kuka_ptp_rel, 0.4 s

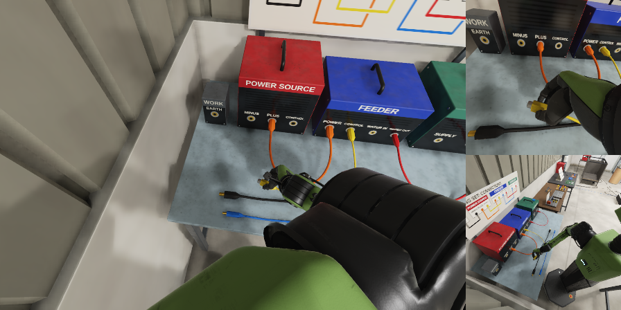R joints -34 33 117 -55 97, 318 -320 83, 28 33 -90, 47 -87 -17, 18, tips 16 29 124, 24 62 125, 6 62 125, -10 43 56. Torso joints 909. Base. Head -33 58. Camera 108 -38 800, 44 -29 -85, -55 -84 0

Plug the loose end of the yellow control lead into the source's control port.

PTP_REL {A1 6.21, A2 1.15, A3 -3.23, A4 -10.95, A5 12.15}
GRIP(3.0)
